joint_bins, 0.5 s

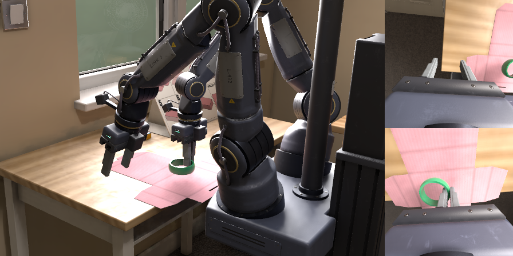R joints -37 42 4 113 -27 42 63, 334 25 50, 0 -1 -100, 0 -100 1, 6. L joints -7 -5 -21 133 -31 30 5, 345 306 124, 34 0 -94, 0 -100 0, 56. Torso joints 430. Base. Camera -459 1104 609, 56 -77 -32, -80 -60 3

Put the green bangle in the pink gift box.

118 143 126 123 127 120 139 12 128 128 128 128 129 128 127 137 128 128 128 128
